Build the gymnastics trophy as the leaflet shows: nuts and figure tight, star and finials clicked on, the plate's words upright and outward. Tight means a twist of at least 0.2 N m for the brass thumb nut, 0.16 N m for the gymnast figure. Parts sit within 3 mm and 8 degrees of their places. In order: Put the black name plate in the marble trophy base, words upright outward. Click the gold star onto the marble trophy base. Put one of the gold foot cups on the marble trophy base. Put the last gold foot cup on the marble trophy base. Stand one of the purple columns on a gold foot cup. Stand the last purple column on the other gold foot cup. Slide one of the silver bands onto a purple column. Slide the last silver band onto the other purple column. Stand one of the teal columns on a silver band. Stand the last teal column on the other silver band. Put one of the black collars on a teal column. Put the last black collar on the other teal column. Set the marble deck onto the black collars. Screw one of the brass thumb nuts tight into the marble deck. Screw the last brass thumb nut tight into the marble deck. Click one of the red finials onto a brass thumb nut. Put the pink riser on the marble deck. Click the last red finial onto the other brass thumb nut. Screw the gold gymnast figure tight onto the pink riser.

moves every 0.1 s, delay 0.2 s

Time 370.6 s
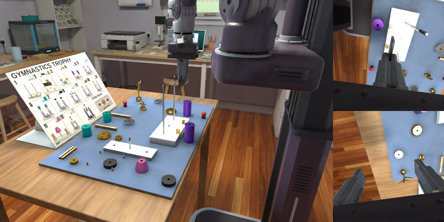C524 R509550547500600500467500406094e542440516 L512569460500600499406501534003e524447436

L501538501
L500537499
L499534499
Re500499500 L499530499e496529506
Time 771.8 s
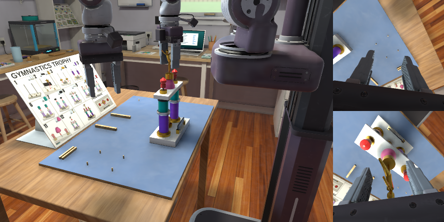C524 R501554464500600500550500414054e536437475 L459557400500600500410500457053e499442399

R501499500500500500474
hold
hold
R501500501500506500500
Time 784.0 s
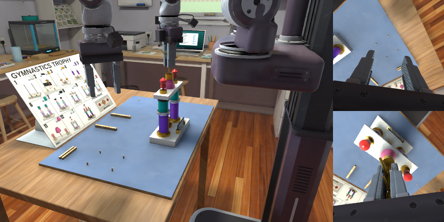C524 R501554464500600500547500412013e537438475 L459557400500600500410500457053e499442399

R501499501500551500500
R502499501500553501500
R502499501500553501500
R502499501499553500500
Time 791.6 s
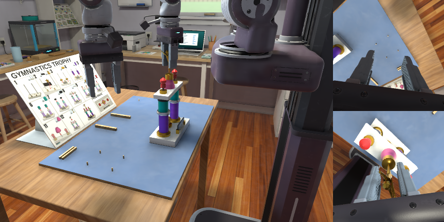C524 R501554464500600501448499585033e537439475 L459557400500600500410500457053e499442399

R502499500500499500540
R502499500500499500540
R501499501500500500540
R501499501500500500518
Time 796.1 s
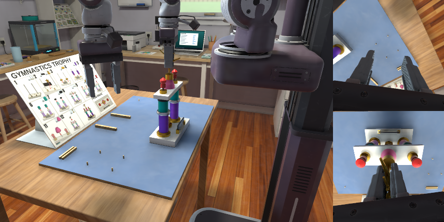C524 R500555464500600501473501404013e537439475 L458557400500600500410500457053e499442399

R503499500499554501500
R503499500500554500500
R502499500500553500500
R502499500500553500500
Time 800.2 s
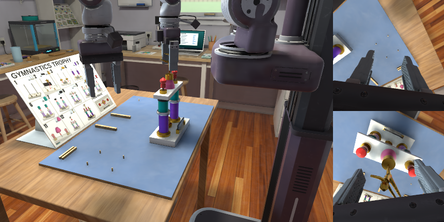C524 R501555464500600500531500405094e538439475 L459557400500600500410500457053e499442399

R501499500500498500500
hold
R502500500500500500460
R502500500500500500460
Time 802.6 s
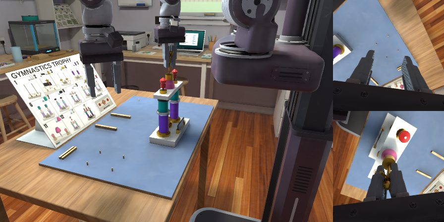C524 R501555464500600500402500478013e537439475 L459557400500600500410500457053e499442399

R500500501500554500500
R501500501500553500500
R501500501500547500500
R501500501500537500500
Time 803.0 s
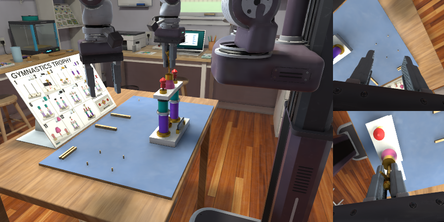C524 R501555464500600500416500554013e537439475 L459557400500600500410500457053e499442399

R501500501500524500500
R501500501500511500500
hold
hold
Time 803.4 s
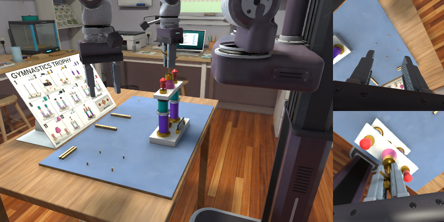C524 R501555464500600500448500585013e537439475 L459557400500600500410500457053e499442398

R501500501500500500540
R502500501500500500540
R501499501500500500540
R501499501500500500540
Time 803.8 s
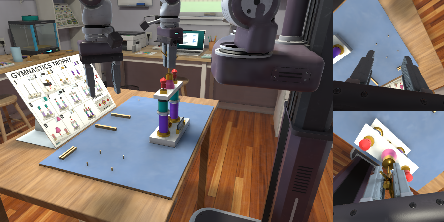C524 R501555464500600500450500587036e537439475 L459557400500600500410500457053e499442399

R501499500500500500534
R502499500
R502499500500498500500
R501499501500489500500
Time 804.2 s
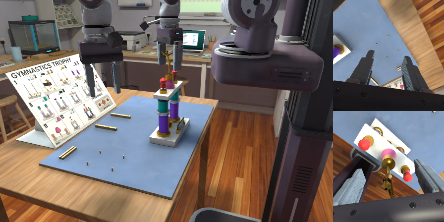C524 R501555464500600500450500587094e537439475 L459557400500600500410500457053e499442399

R501500501500477500500
R501500500500463501500
R502500500500453501500
R502499500500448500500
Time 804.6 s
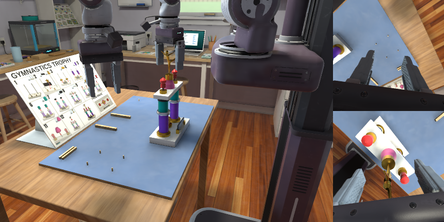C524 R501555464500600500436500577094e537439475 L459557400500600500410500457053e499442399

R501499501500447500500
R501499501500447500500
R501499501500446500500
R501499500500446500500
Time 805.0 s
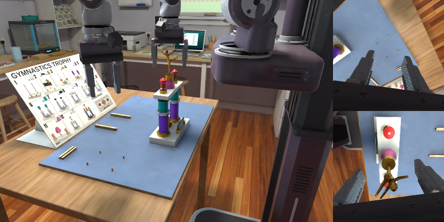C524 R501555464500600500401500515094e537439475 L459557400500600500410500457053e499442399

R501499500500447500500
R502500500500447500500
R502500501500447500500
R502499501500446500500
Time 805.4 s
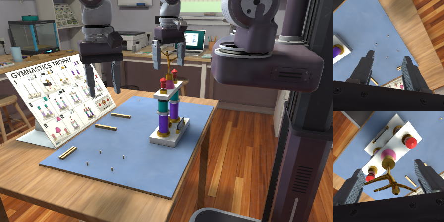C524 R501555464500600500426500433094e537439475 L459557400500600500410500457053e499442399

R501499501500446500500
R501499500500447500500
R501499500501449500500
R502499500501457500500
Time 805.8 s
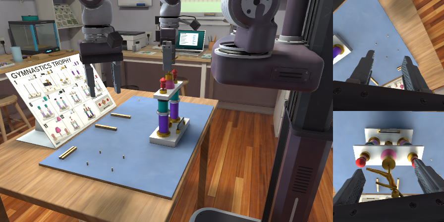C524 R501555464500600500495500400094e538439475 L459557400500600500410500457053e499442399

R502499500500469500500
R501499501500484500500
R501500501500495500500
hold
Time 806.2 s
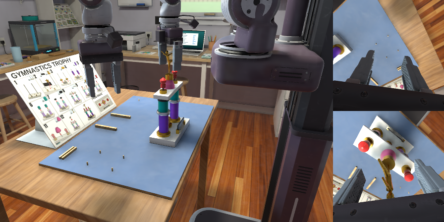C524 R501555464500600500549500413094e538439475 L459557400500600500410500457053e499442399

R501499500500500500460
R501499500500500500460
R502499500500500500460
R502499501500500500460
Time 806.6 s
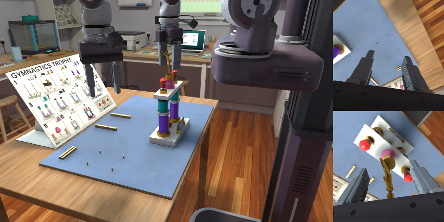C524 R501555464500600500550500414062e537439475 L459557400500600500410500457053e499442399

R501499501500500500463
hold
R501500501500502500500
R501500501500510500500
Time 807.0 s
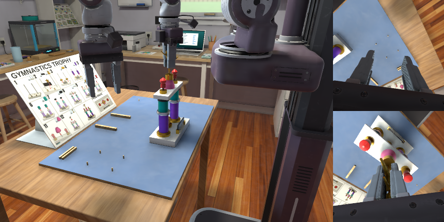C524 R501555464500600500550500414013e537439475 L459557400500600500410500457053e499442399

R501500501500519500500
R501500501500531500500
R501500501500540500500
R501500501500544501500
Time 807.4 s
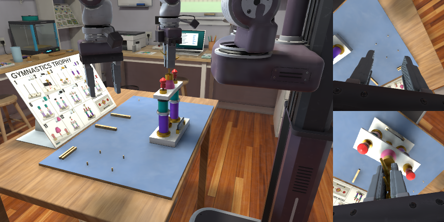C524 R501555464500600500533500405013e537439475 L459557400500600500410500457053e499442399

R501500500500545501500
R501500500499545500500
R501499500499545500500
R502499501500545500500
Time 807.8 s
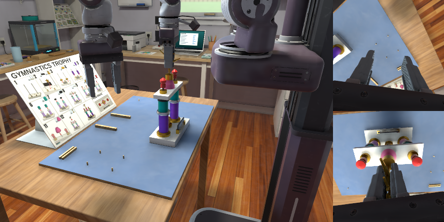C524 R501555464500600501469501405013e537439475 L459557400500600500410500457053e499442399

R501499501500544500500
R501499501500536501500
R502499501500527501500
R502499500500515501500
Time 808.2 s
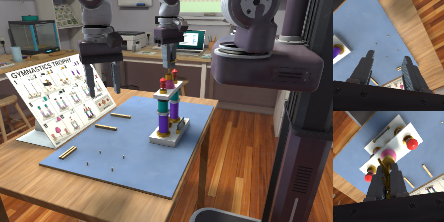C524 R500555464501600500419501442013e537439475 L458557400500600500410500457053e499442399

hold
hold
hold
R502501501500503500500
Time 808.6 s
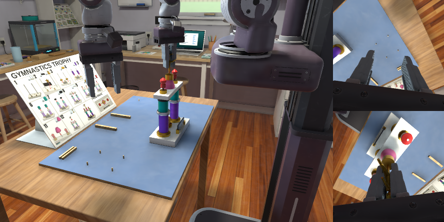C524 R500555464500600501410500457013e537439475 L458557400500600500410500457053e499442398

R502502501500505500500
R502502501500508501500
R502503500499511501500
R502503500500512501500
R502503500500512501500
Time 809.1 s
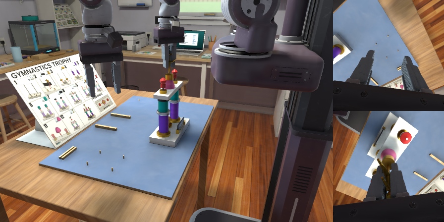C524 R500555464500600501407501463013e537439475 L459557400500600500410500457053e499442399

R502503500500508500500
hold
R502503500499502501500
hold
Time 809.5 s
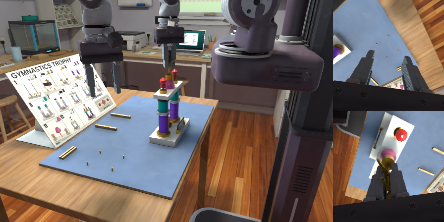C524 R500555464501600501403501476013e537439475 L459557400500600500410500457053e498442399

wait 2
R503502500
R502501500
R502500500
hold
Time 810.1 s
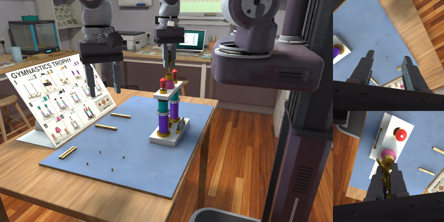C524 R500555464500600500403500476014e537439475 L459557400500600500410500457053e499442399

hold
R502500500500503501500
R503500500500505501500
R502500500500506501500
R502500500500506501500
hold
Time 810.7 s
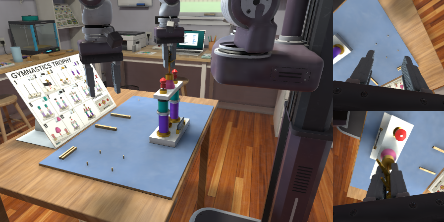C524 R500555464500600501402500479014e537439475 L458557400500600500410500457053e499442398

hold
R501500500499496501500
R501500500499490501500
R502500500500483501500
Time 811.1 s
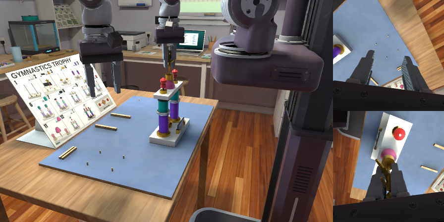C524 R501555464500600501402501483014e537439475 L459557400500600500410500457053e499442399

R502500500500477501500
R502500500500473500500
R502500499500472500500
R502500499501472500500
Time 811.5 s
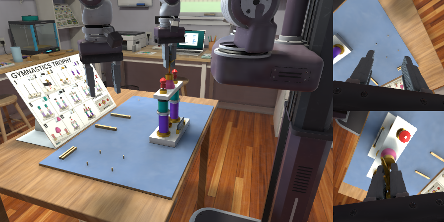C524 R500555465500600500406500466013e538439475 L459557400500600500410500457053e499442399

R502500498501472499500
R502500498501476499500
R503500499502482499500
R503500499502489500500
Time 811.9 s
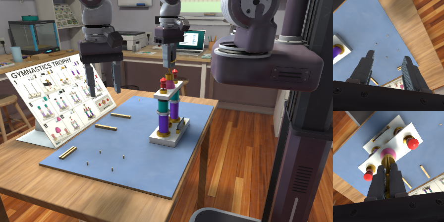C524 R500555465499600499425499433011e538439476 L459557400500600500410500457053e499442399

hold
hold
hold
R502500500502499499514
